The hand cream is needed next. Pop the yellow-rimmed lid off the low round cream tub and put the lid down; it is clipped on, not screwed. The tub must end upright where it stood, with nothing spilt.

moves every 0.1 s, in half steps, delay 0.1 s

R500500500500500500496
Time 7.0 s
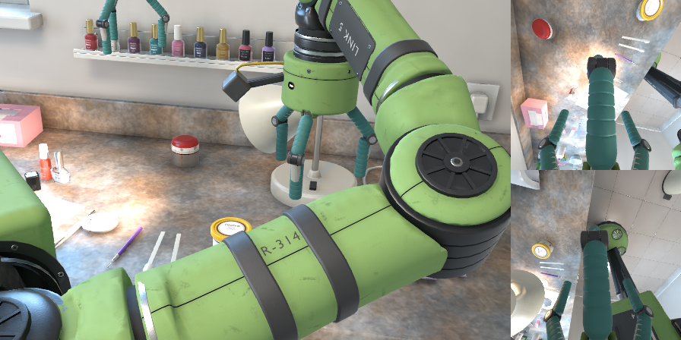C526 R521574398500600500560500420102e537548338 L448560490500600500560500420102e391520454

R500502489506500503500 L507508493500498497500
R501504472513502507500e519500444 L515520483503498492500
R497518459524502513500e530508406 L528536468505496485500
R493540452533504521500e533518375 L537550452505494479500
R484562468539506527500 L544560442506492475500
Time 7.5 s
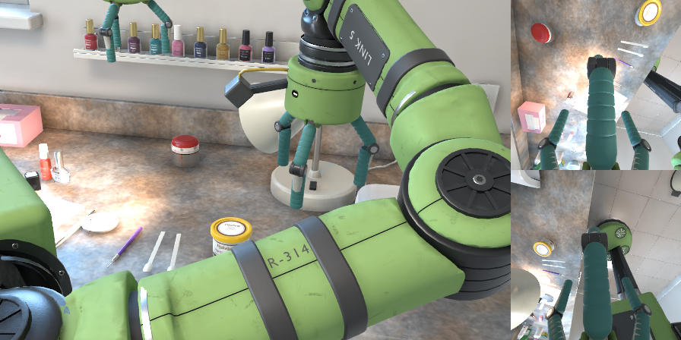C526 R521576394495599510559511420098e540549327 L452564487506600502561498421102e388522454

R476578498542506530500 L546566438506490472500
R472584532544506530500 L549568438506490472500
R473582556543506528500e515600455 L547570439505490470500
R473578567544506527500e509600469 L547570439505490470500e473522506
R474574571544506527500e502598476 L546568438507492469500e469532508
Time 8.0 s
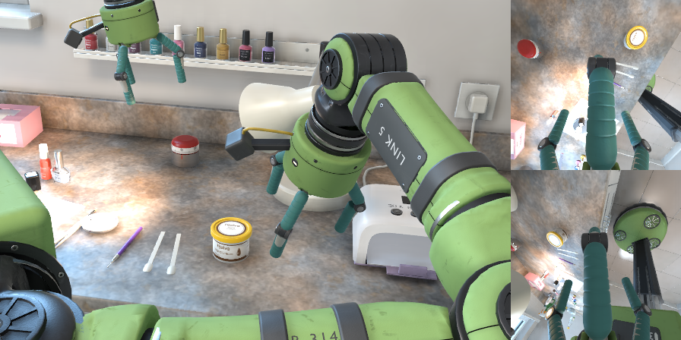C526 R516591398478590537551543425098e544564314 L461577475523597508565490425102e379527455

R474572574546506528500e498594477 L546568435508492471500e477530508
R475570576546506528500 L546566435508492471500
R475568578546506528500 L547568436508490471500
R475566581546506528500 L549568438507490469500
R476564583546506528500 L550568439507492469500
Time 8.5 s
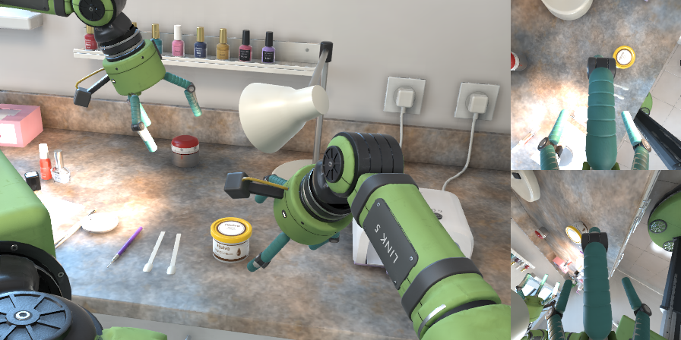C526 R511604413465570562538571441098e543582311 L470590463541590515568482429102e377531456

R476562583546506528500 L550568439505492470500
R476562583546506528500 L553568442505492470500
R475560584544506527500 L553568445506492472500
R475556581543506525500 L555566451506492472500
R478552576540506522500 L556560458505494473500
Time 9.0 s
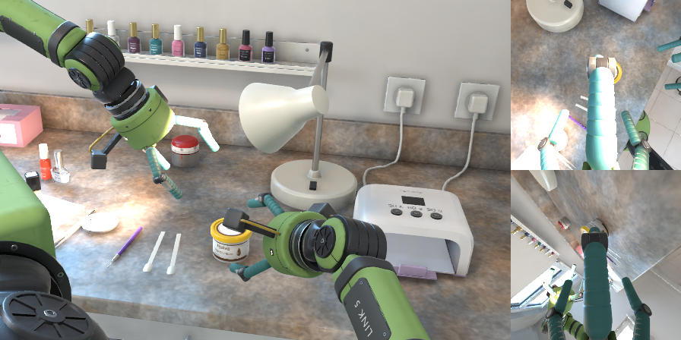C526 R506616429456541580521591464098e537601314 L479603452556580522567472432102e386530459

R481544565535506519500 L553550469503494477500
R486536552529506516500 L546540479503496480500
R490524537519504512500 L533528488503496486500
R495514521
hold
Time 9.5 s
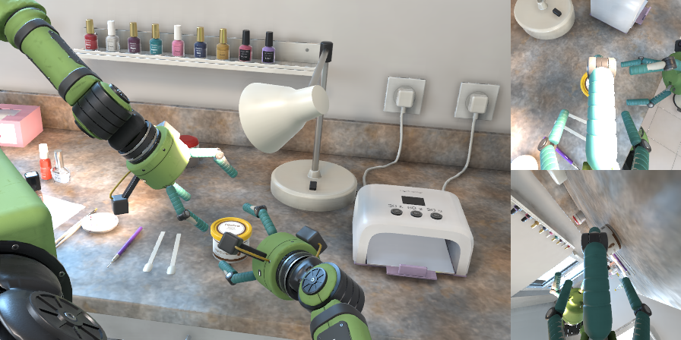C526 R503622438455522587510598481098e528614319 L487611448564573526566466433102e399535465

hold
hold
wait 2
R490508515 L513508505
R481514532 L525518512
R470520553 L543530520
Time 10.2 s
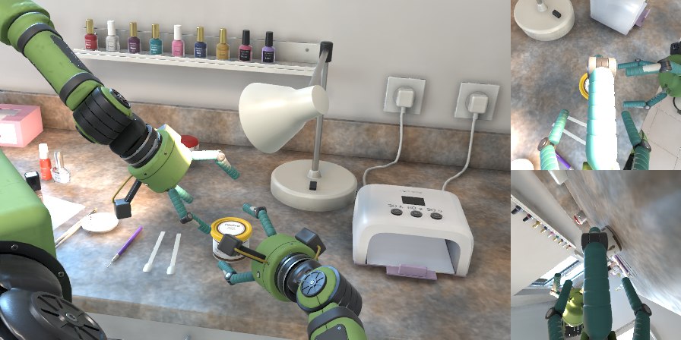C526 R502623439455521587510598481098e527615321 L488612448564572526566465433102e400536465

R466522565 L552540526
R466518565 L552542526
R469514557 L543538520
R477506543 L532528514
R484504529 L521520508
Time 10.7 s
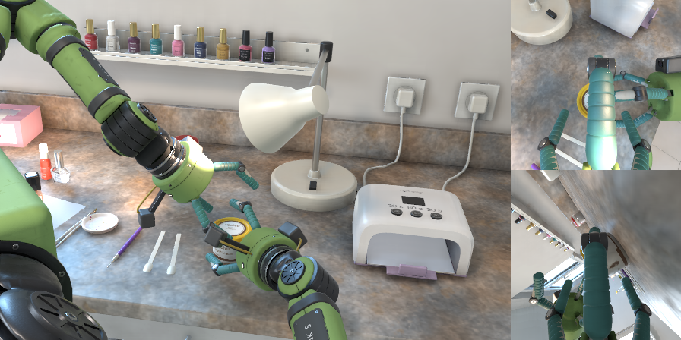C526 R496626451455521587510598481098e523617332 L497619452564572526566466433102e410539466

L513512505
hold
hold
R499500501
hold
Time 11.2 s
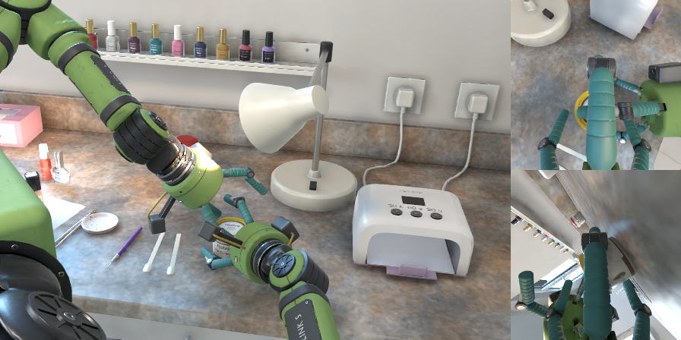C526 R495627453455521587510598481098e523617334 L499621453564572526566466433102e412540467

hold
R500500500500500500460 L500500500500500500465
R500502500500500500460
R500502500500500500460
R500504500500500500471
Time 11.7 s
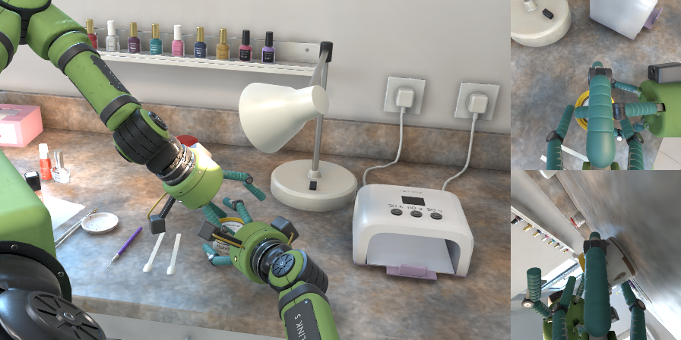C526 R495627454456521587510598481072e523617334 L499621453564572526566466433083e412540467

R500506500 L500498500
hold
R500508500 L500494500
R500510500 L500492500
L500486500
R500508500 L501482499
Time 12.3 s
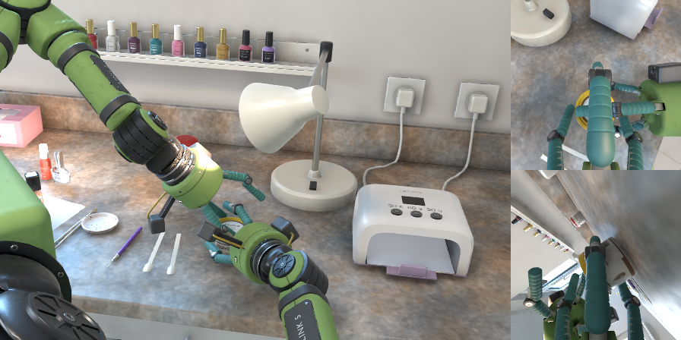C526 R495627454456521587510598482072e522617334 L499620453564572526566466433083e412540466

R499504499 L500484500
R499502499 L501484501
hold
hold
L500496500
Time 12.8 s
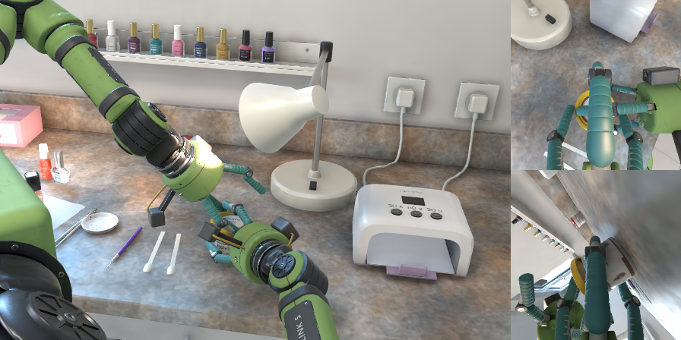C526 R495627454456521587509598482071e522617334 L499617453564572526566465433084e411538466

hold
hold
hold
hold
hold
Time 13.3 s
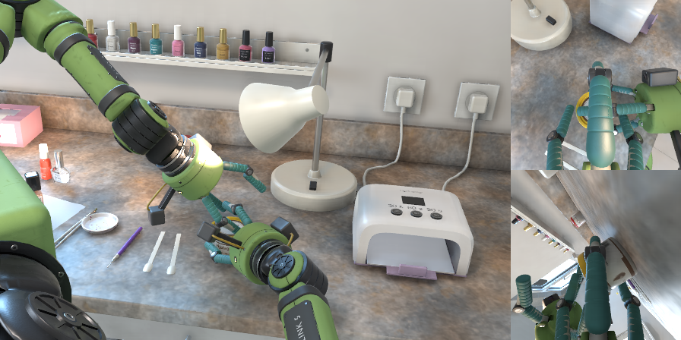C526 R495627453456521587510598482071e522617334 L499617453564572526566465433084e411538466

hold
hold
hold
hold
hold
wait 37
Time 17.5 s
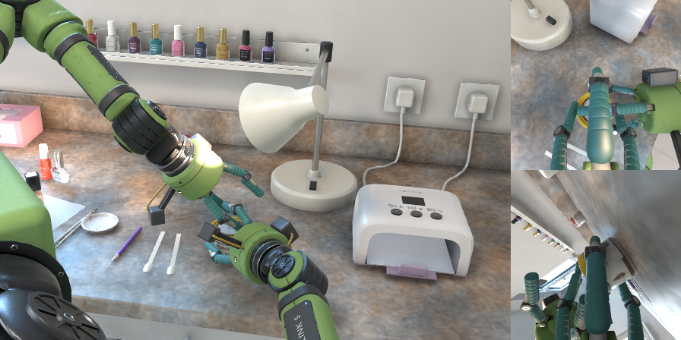C526 R495627453456521587510598482071e522617334 L499617453564572526566465433067e411538466

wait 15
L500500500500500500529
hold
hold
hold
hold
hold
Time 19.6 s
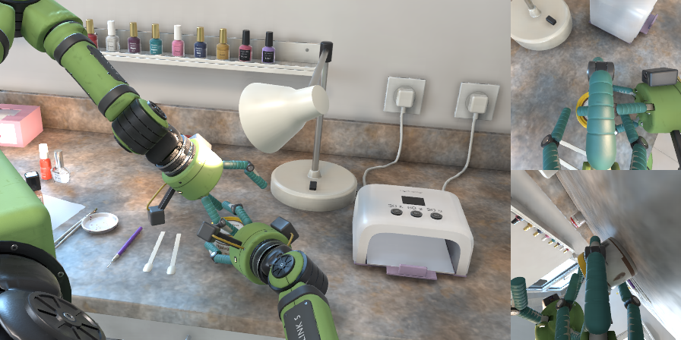C526 R495627453456521587510598482071e522617334 L499617453564572526566466433096e411538466

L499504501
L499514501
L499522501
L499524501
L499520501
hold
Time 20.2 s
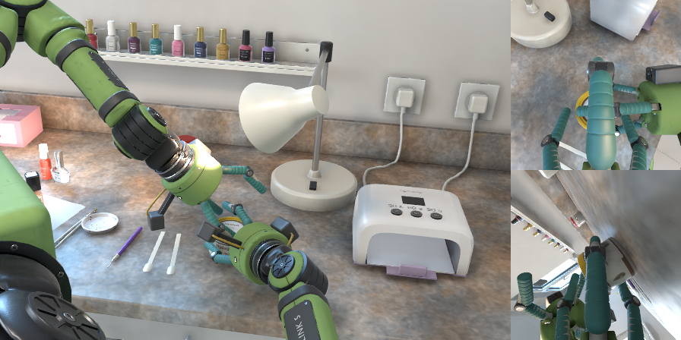C526 R495627453456521587510598482071e522617334 L499620453564572526566466433096e411540467

hold
hold
hold
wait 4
L500500500500500500471
hold
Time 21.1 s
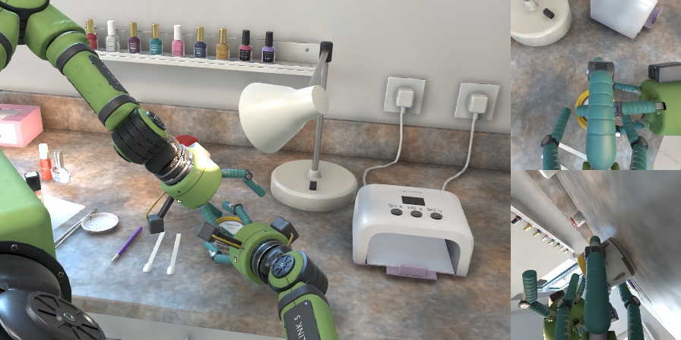C526 R495627453456521587510598482071e522617334 L499621453564572526566465433095e411541467

R501504501
R501506501
L501498501
R501508501 L501496501
L501494501
R501510501 L501494501
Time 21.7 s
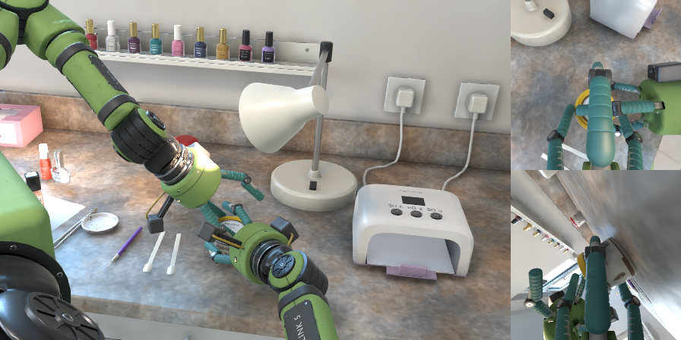C526 R495627453455521587510598482071e522617334 L499620453564572526566465433083e411540467

L501490501
R501508501 L501488501
R501504501 L501484501
R501502501 L501484501
L501488501
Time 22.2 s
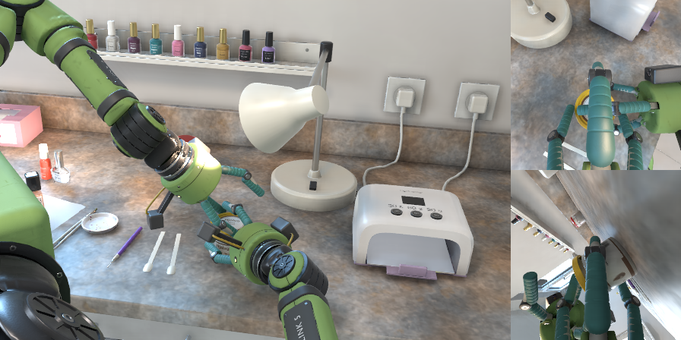C526 R495627453455521587510598482071e522617334 L499618453564572526566465433083e411538466

hold
hold
hold
hold
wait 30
R500502500500502500520 L485498519500508500500
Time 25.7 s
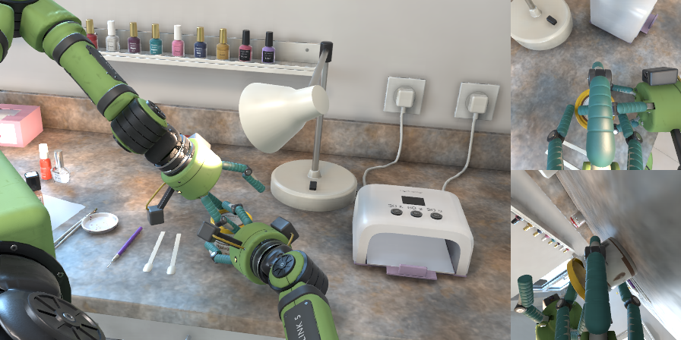C526 R495627453455521587510598482071e522617334 L499617453564572526566465433083e410538466

L472496540499516501500
L458494572500528503500
R500496500500500500500 L456498593498536504500
R505496490 L469512607498540504500
R513496476 L485528610499540501500
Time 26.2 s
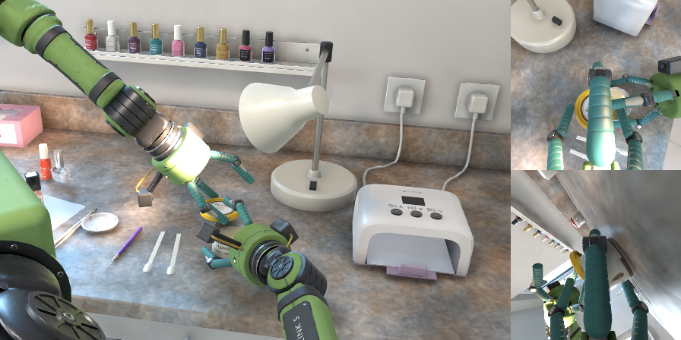C526 R495627453456521587510598481092e522617333 L492617465566574514554466423083e398535464

R527494453 L500548588500538500500
R537488432 L507562560501534501500
R541476421 L505566528501528501500
R539464419e533478422 L501558510501522501500
R532456432 L497544503500516500500
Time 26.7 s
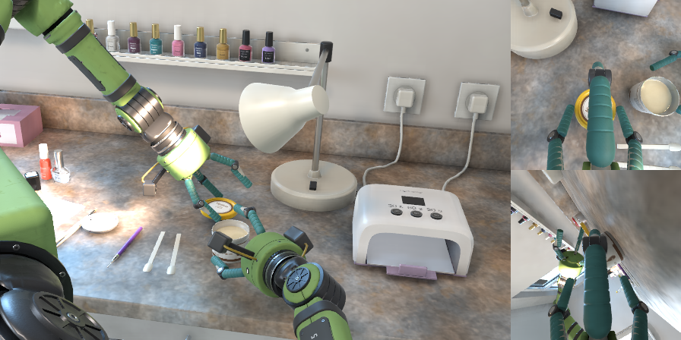C526 R501624442456521587509598481092e527616322 L493628477567574499536467413083e411532463

R526456446 L499530501
R515466466 L500518500
L500510500500502500500
hold
hold
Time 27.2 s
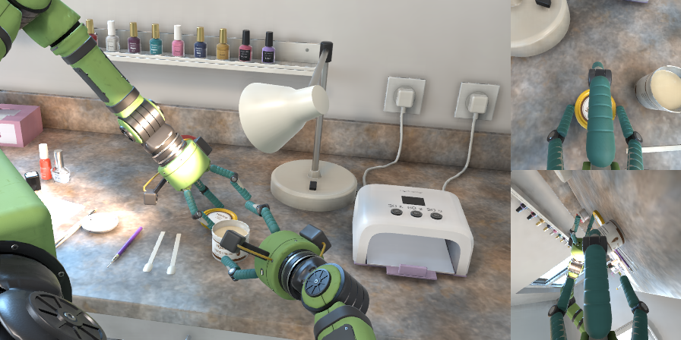C526 R504618435456521587509598481092e530612315 L493632477567574496532466412083e412535464

L500500500
hold
L501500499500500500514
hold
hold
hold
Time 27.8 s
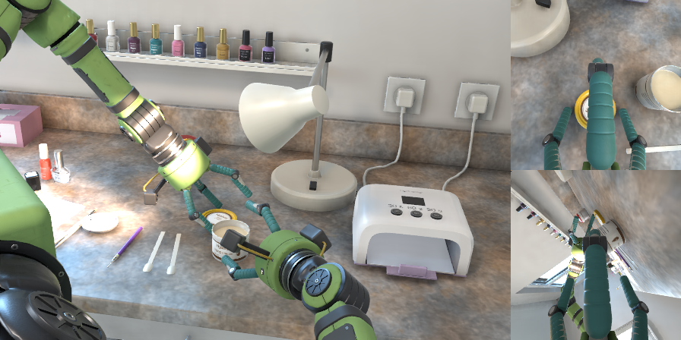C526 R504618435456521587509598481092e530612315 L493632477567574496532467411097e412535464

L497498500
L493486501
L484468501
L474444502e480448473
L465426500e470434462
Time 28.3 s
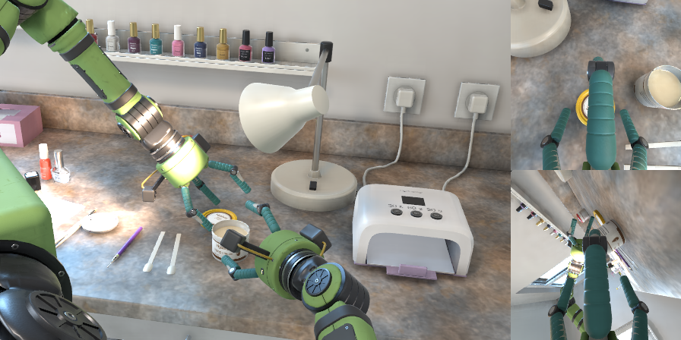C526 R504618435456521587509598481092e530612315 L491628477567574496532466412097e411532463

L463422502e466436461
L465430500e469444464
L476452501e478462474
Le489480486
hold
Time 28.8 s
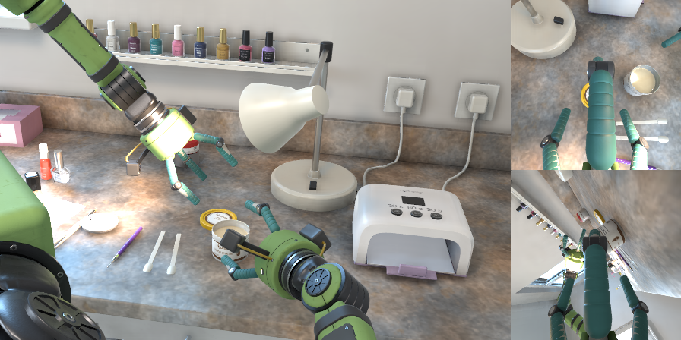C526 R504618435456521587510598482092e530612315 L485616478567574497532467412097e405522457

hold
hold
hold
hold
hold
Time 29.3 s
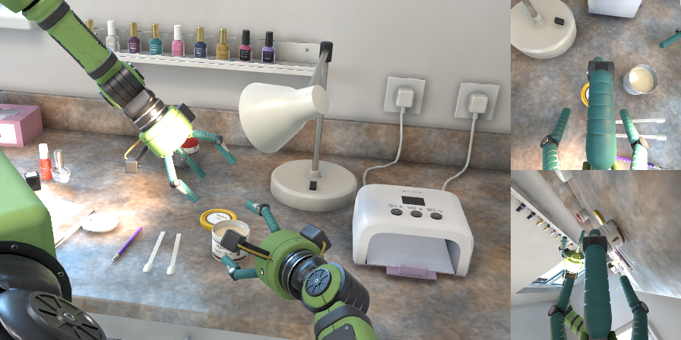C526 R504618435456521587509598481092e530612315 L485616478567574496532466412097e405522456

hold
hold
hold
hold
hold
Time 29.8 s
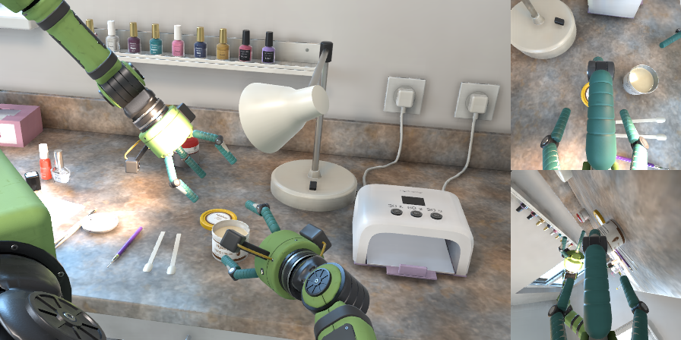C526 R504618435456521587509598481092e530612315 L485616478567574496532466412097e405522456

done
